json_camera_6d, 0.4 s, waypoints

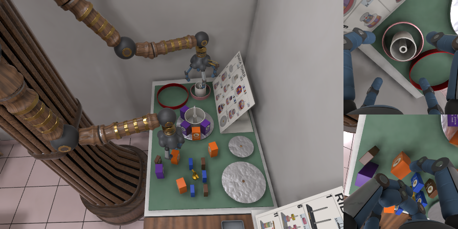R 6 179 1194, 9 59 80, 95 20 -26, 0, tips 0 20 149, 37 0 179, 0 -24 108, -37 0 179. L 187 -238 1476, 9 60 79, 13 78 -61, 136, tips 0 78 178, 78 0 179, 0 -78 179, -78 0 179. Base. Camera 1195, -9 -60 -79
{"right": {"position": [0.006, 0.179, 1.194], "rotation": [0.313, -0.781, 0.541, 0.945, 0.200, -0.258], "gripper": 0.000, "thumb": [0.000, 0.020, 0.149], "index": [0.037, 0.000, 0.179], "middle": [0.000, -0.024, 0.108], "ring": [-0.037, 0.000, 0.179]}, "left": {"position": [0.187, -0.238, 1.476], "rotation": [0.987, -0.158, 0.007, 0.129, 0.782, -0.610], "gripper": 0.136, "thumb": [0.000, 0.078, 0.178], "index": [0.078, 0.000, 0.179], "middle": [0.000, -0.078, 0.179], "ring": [-0.078, 0.000, 0.179]}, "base": [0.000, 0.000, 0.000]}

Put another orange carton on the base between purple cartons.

{"right": {"position": [0.007, 0.183, 1.196], "rotation": [0.314, -0.776, 0.548, 0.945, 0.199, -0.260], "gripper": 0.000, "thumb": [0.000, 0.028, 0.138], "index": [0.037, 0.001, 0.179], "middle": [0.000, -0.026, 0.113], "ring": [-0.037, 0.000, 0.179]}, "left": {"position": [0.187, -0.239, 1.477], "rotation": [0.987, -0.158, 0.006, 0.129, 0.783, -0.609], "gripper": 0.137, "thumb": [0.000, 0.078, 0.178], "index": [0.078, 0.000, 0.179], "middle": [0.000, -0.078, 0.179], "ring": [-0.078, 0.000, 0.179]}, "base": [0.000, 0.000, 0.000]}
